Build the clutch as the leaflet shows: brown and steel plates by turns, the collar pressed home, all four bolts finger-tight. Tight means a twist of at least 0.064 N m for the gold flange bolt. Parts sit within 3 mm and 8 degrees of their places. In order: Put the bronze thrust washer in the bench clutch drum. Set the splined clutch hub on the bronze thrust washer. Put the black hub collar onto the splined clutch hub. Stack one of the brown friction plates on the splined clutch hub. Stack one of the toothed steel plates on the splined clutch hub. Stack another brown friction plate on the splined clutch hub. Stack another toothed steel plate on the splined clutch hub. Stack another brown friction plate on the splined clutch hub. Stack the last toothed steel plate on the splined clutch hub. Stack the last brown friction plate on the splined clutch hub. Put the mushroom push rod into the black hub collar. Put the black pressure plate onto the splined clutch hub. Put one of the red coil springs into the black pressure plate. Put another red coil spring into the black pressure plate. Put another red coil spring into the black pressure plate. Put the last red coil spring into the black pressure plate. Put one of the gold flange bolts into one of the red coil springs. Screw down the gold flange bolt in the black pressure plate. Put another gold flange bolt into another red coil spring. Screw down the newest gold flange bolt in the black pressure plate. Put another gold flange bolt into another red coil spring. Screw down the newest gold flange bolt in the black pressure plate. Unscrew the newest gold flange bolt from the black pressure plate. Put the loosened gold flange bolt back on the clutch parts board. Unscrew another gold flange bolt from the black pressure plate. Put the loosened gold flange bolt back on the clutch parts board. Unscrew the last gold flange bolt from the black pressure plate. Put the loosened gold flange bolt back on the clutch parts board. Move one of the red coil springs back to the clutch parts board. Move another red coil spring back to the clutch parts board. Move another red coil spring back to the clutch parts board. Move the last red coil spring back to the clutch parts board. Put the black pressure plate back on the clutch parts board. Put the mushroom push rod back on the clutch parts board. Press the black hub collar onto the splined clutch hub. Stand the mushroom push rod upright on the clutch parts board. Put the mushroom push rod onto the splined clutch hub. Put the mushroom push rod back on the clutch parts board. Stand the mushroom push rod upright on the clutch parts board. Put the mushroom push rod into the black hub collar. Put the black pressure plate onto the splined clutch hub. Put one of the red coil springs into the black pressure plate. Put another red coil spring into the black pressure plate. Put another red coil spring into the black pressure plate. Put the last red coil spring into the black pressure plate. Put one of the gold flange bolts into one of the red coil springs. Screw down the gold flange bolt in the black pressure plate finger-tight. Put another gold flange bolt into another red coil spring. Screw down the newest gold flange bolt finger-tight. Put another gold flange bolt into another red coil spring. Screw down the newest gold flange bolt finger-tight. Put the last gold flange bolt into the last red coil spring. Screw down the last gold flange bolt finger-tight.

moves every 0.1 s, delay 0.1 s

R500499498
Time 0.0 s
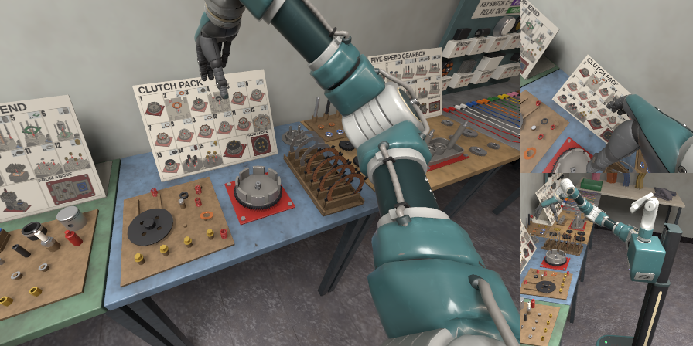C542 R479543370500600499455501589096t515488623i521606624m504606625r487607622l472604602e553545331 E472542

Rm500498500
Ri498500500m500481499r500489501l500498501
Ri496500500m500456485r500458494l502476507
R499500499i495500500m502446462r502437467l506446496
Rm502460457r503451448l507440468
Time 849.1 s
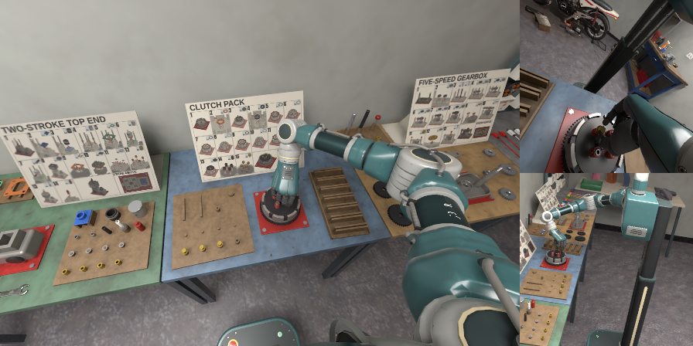C553 R526656340499600500503500400009t515529625i515564626m506544574r490540566l479539559e574583312 E489553

R500500499500458498500e482490511
R500500500500479499500
hold
hold
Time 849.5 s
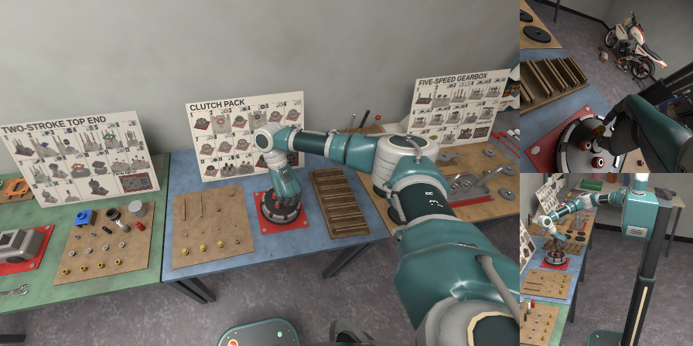C553 R526656340500600499550499413009t515529625i515564626m506544574r490540566l479539559e570581315 E489553

hold
hold
R499499498501501499500t500504500i501495500
R500499498501502500500t500506500i501493500
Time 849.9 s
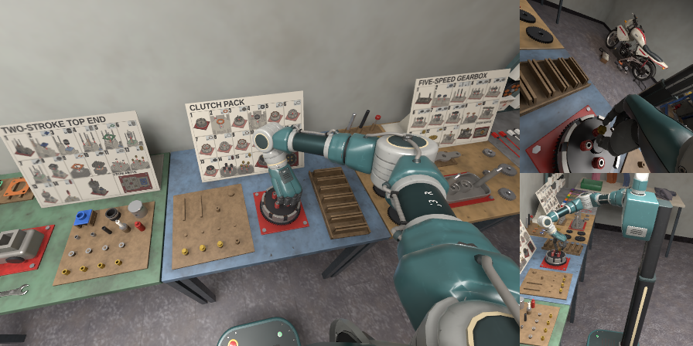C553 R526656340500600499549499413009t515529625i515564626m506544574r490540566l479539559e570581314 E489553

R500499498500504500500t500506500i501493500
R500500498500508500500t500506500i500496500
R499500499500518500500t500503499i500496499
R499500499501529500500t501507497i501492497m500500499r500500499
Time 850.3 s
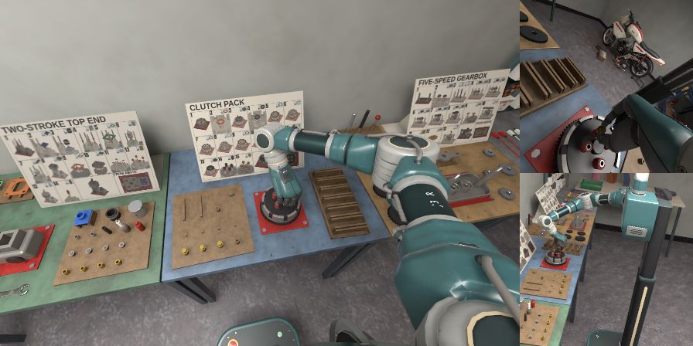C553 R526656340501600500541500409002t515534625i516559627m506544574r490540566l479539559e571582314 E489553

R499501499501542500500t501511496i502488495m500500497r500500497l500500497e517504491
R499500499501551501500t502513496i502487495
R499500499501554501500m500500497r500500497l501500497
R499500499501555501500m500500497r500500497l501501498e535502479
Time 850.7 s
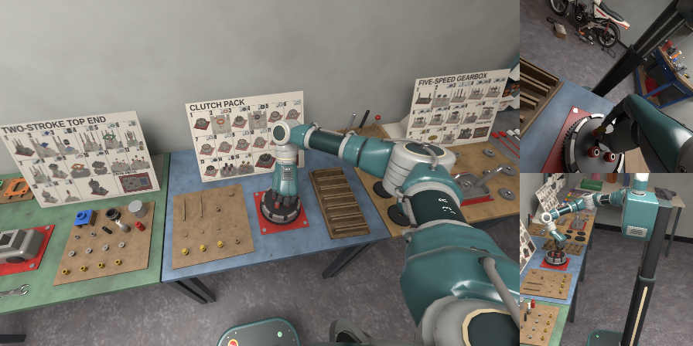C553 R526656340501600500487500401000t514535624i516557625m506544572r490540564l479540557e578583310 E489553

R499500499501555501500t502512496m500500497l501501498
R499500499501555501500m500500497r500500497l500500498
R499500499501556501500m500500497l500500498
R499500499501555501500m500500497r500501497l500500498e535491470
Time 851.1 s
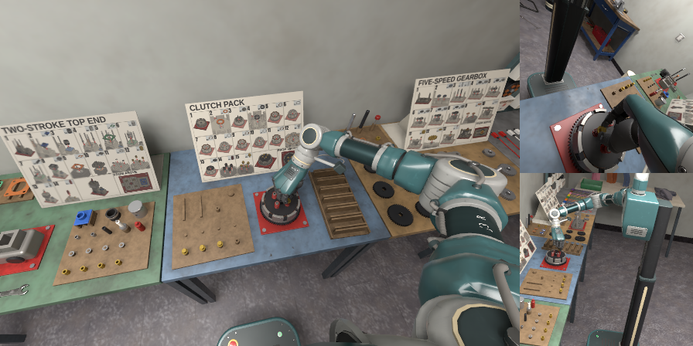C553 R526656340501600500419501442001t514535624i516557625m506544568r490540560l479540554e593583299 E489553

R499500499501549501500
R499500499501543501500t503512496i502489496m500500497r500501498l500501498
R499500499501539500500
R498500498501537500500
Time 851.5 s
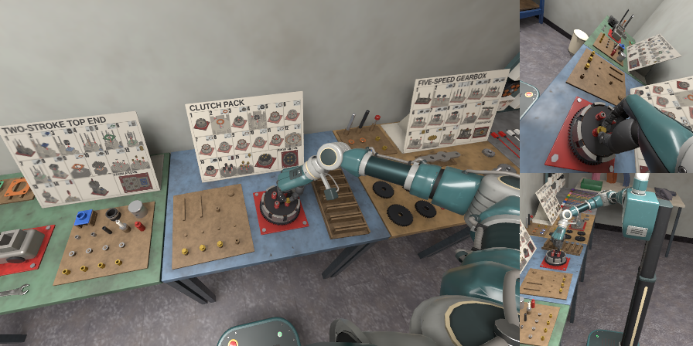C553 R526656341501600499402501519001t515535624i516557625m506544565r490541557l478541552e606579287 E489553

R498500498501535501500m500501498r499501499e509508483
R498500497501535501500e505522479
R498500497500538500500e500533476
R497500499500541500500r500502499e492542475
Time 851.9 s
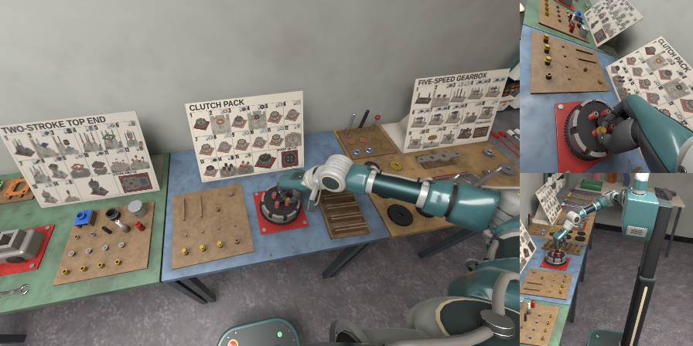C553 R526656340501600500425501566001t514535624i516556625m506545562r490542556l478541551e608586279 E489553

R498500499501546500500
R499500499501551500500
R499500499501555500500
R498500499500556500500t505513497
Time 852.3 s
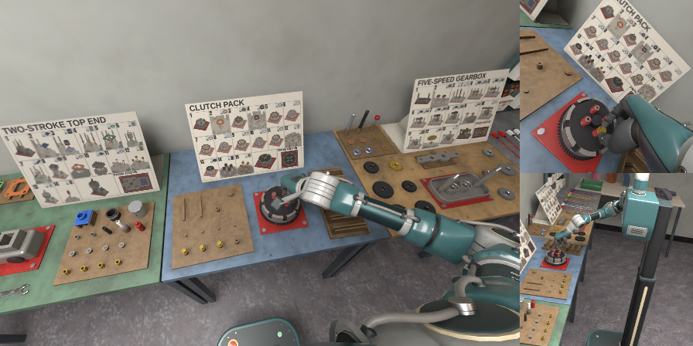C553 R526657341500600500485500599001t514535624i516556625m506545562r490543556l478541551e599605273 E489553

R498500499500556499500
R498500499500556499500
R498500498500546499500
R498500498499525499500
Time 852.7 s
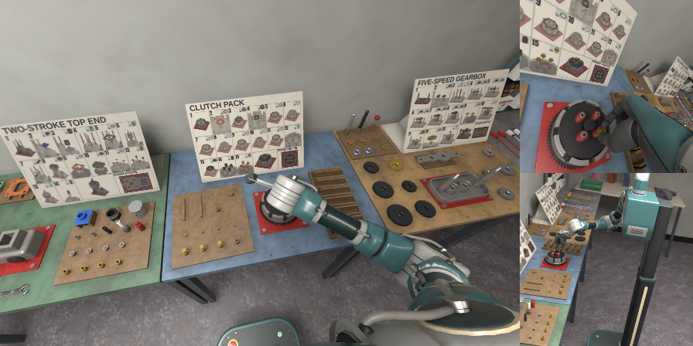C553 R526657341500600501561500579001t514535625i516557625m506545562r490543556l478541551e577621275 E489553

hold
hold
R498500498500497500500t504510497i501491497
R498500498500491500500t501504499i500497499e512494501
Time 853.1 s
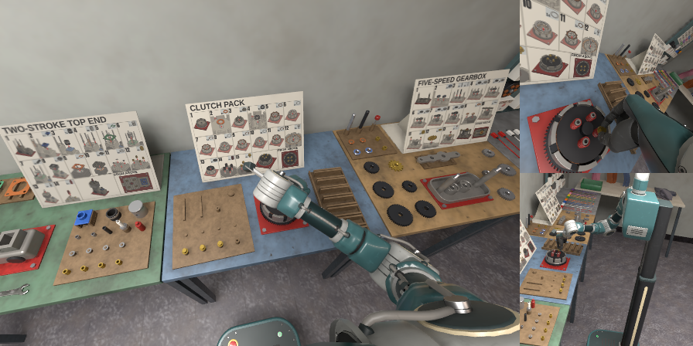C553 R526657341500600500571500571001t514535625i516557625m506545562r490543556l478541551e576622275 E489553

R499499499499473499500t500499500i500501500
R499499499499456499500t500498500
R499499498499448500500t500498500i500501500
R499499498499446500500t500498500i500502500e551458496
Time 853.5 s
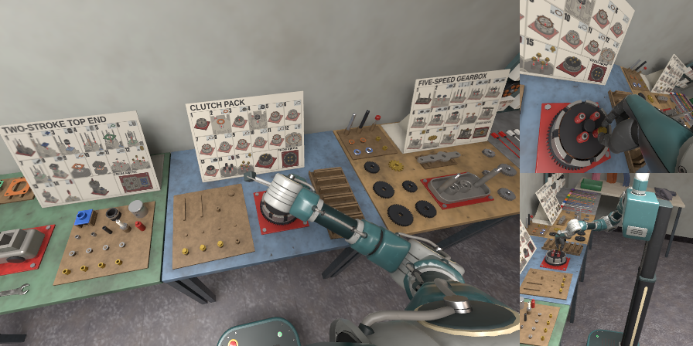C553 R526656340501600500532500595004t514533625i516559626m506545562r490543556l478541551e592612273 E489553

R499499498500446500500t500495500i500505500m500500501r500499501l500500501
R500499498500447500500t500496500i499505500m500499505r500498504l500500503
R499499498499451501500t501498500i499503500m500499504r500499503l500499503e526457508
R500499499499456501500m500500505r500499506l501498505
